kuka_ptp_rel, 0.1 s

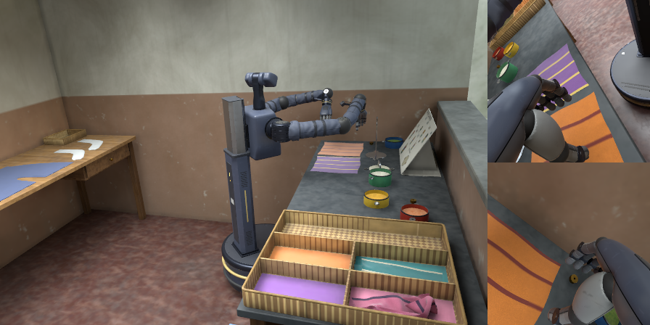R joints 88 21 -71 60 87 -68 -12, 692 -64 931, 1 1 -100, 65 76 1, 70, tips 15 4 124, 21 89 126, 4 89 125, -12 90 121, -28 91 108. L joints 93 24 -81 69 127 -96 -80, 526 70 933, -1 -1 -100, 65 76 -2, 70, tips 14 -4 124, 21 -89 125, 4 -89 125, -13 -90 122, -27 -91 109. Torso joints 550. Base. Camera -855 -2020 1630, 34 88 -34, 92 -39 -8

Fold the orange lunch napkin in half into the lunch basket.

R: PTP_REL {A1 -2.40, A2 0.30, A3 0.10, A4 0.21, A5 -1.10, A6 1.71, A7 -0.69}
R: GRIP(70.1)
L: PTP_REL {A1 -1.95, A2 0.01, A3 -0.81, A4 0.23, A5 -1.18, A6 1.70, A7 -1.24}
SET_torso({t1 5.1})
